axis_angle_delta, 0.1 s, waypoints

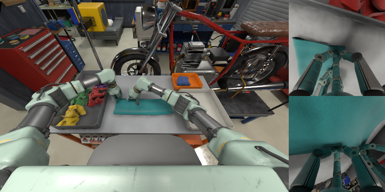R 565 119 898, 12 47 -88, 23 85 48, 0, tips 0 -5 145, 5 3 147, -5 4 147. L 554 215 917, 0 0 -100, 71 71 0, 0, tips 0 9 147, 3 -4 146, -6 -6 146. Base. Head 0 52. Camera 103 1 1532, 61 0 -79, 0 -100 0

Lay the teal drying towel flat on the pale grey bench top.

right position: 0.0 0.1 0.0; rotation: 0.51 0.15 -0.85 0.4; gripper: 4.7; thumb: 0.0 2.8 -2.2; index: -3.6 -2.1 -3.7; middle: 3.6 -2.1 -3.8
left position: 0.5 0.2 -0.2; rotation: 0.22 0.81 0.55 0.3; gripper: 1.2; thumb: 0.0 -1.8 -1.1; index: -1.8 1.3 -1.5; middle: 1.9 1.3 -1.4
base: 0.0 0.0 0.0
